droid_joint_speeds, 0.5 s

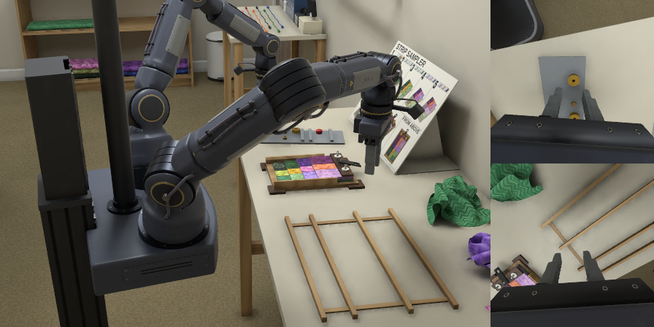R joints 27 38 52 84 -48 83 -106, 510 -213 1016, 0 0 -100, -66 -75 0, 37. L joints 11 28 -13 91 -15 54 -41, 468 396 922, 1 0 -100, 44 90 0, 34. Torso joints 507. Base. Camera -131 -1337 1629, 26 86 -43, 95 -30 -1

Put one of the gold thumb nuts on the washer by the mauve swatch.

[0.00, 0.00, 0.00, 0.00, 0.00, 0.00, 0.00, 0.66, 0.04, 0.05, -0.03, 0.01, 0.03, -0.06, 0.07, 0.69, 0.000, 0.000, 0.000, 0.000]
